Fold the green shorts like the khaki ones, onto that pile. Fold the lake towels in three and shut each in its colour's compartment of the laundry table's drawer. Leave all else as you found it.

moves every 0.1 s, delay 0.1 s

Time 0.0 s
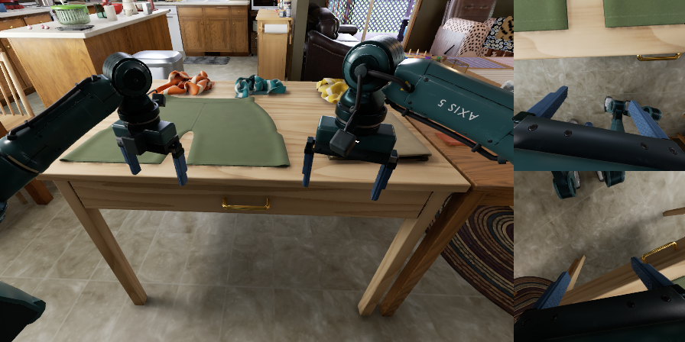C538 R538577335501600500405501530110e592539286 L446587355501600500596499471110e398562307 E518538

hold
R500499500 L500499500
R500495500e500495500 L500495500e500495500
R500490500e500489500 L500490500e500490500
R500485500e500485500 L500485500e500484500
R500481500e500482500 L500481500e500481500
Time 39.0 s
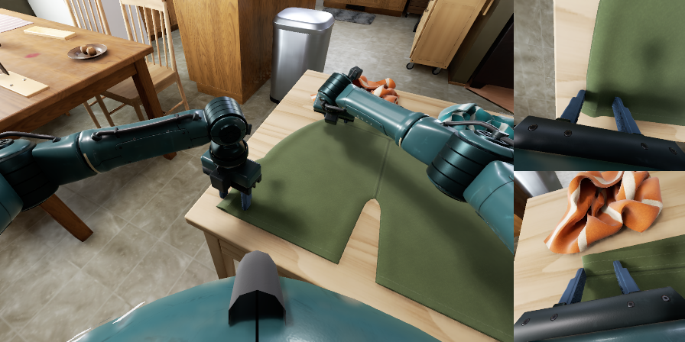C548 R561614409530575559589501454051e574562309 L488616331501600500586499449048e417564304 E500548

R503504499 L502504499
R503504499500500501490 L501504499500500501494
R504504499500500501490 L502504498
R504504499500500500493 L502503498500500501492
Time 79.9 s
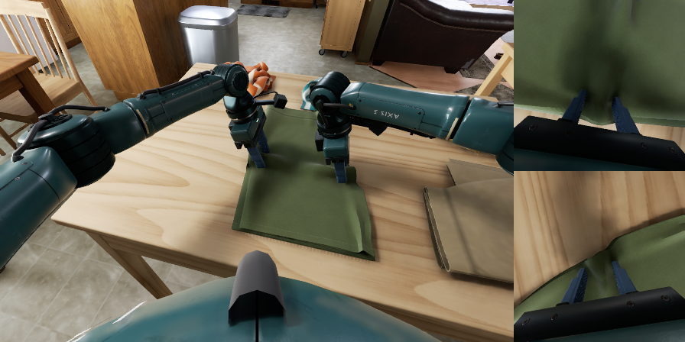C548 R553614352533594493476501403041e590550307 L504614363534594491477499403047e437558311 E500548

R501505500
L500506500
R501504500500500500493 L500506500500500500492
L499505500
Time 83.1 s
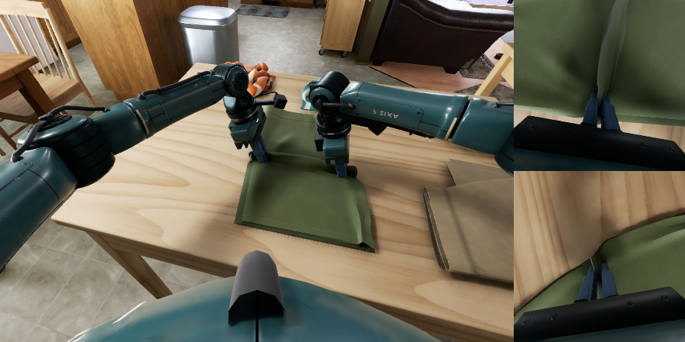C548 R552614352533594492476500403010e589550307 L504614363534594491477499403008e437558311 E500548

R501501501 L499502500
R501496501501500500500 L499497500
R501489501502500499500 L499490501
R500482501503500499500 L499482500
R500477500504500499500 L499476500
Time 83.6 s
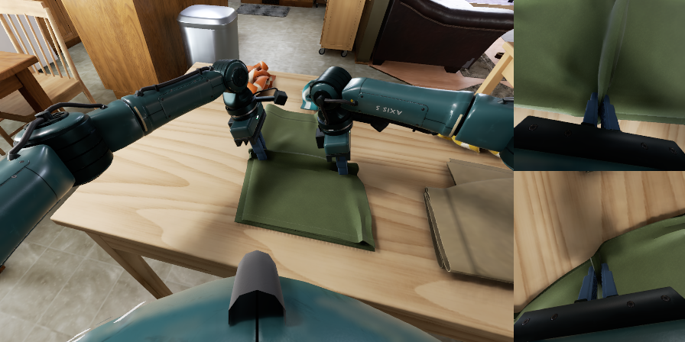C548 R552610351534594494476502403010e590549306 L504611363534594491477499403007e437557310 E500548

R500475500505500499500 L500474500
R501474500506500498500 L500474499501500500500
R501473500507500498500 L500473499502501500500
R500473500507500498500 L499473499502501499500
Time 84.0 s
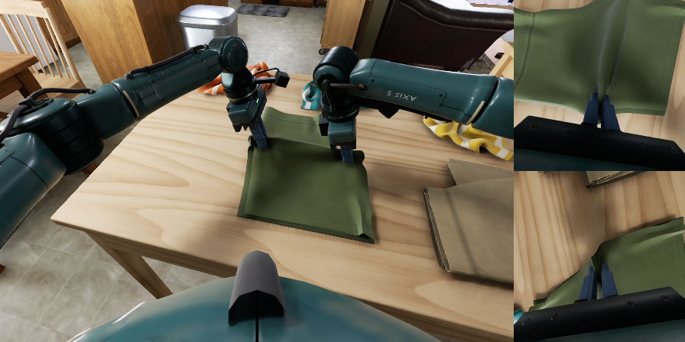C548 R553600351535594502476511403010e592544306 L504600363534594492477500403007e435553311 E500548

R500473499507500498500 L500473500502500499500
R500474499508500498500 L499474499503500500500e493485501
R500474499508500498500 L500473499503500500500
R500476499507500498500 L500476499502500499500
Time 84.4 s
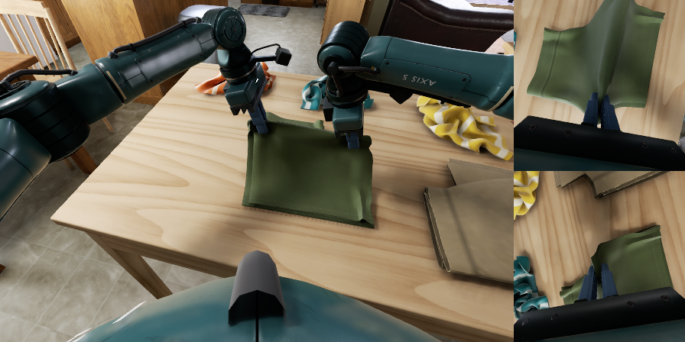C548 R552588351537592513477522405010e595539305 L504589362534594496477504403007e433547312 E500548

R500479499506500498500 L499480499502500499500
R500484499504500498500e501489499 L499484500
R500489499503500499500e502488498 L500489500
Re501493499 L500495500
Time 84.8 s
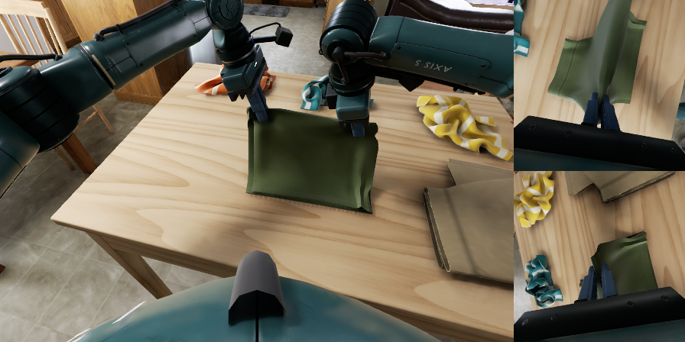C548 R552580351540590520478530407010e596535304 L504581362535594498477507403007e431543312 E500548

R501499500
hold
R500500500
hold
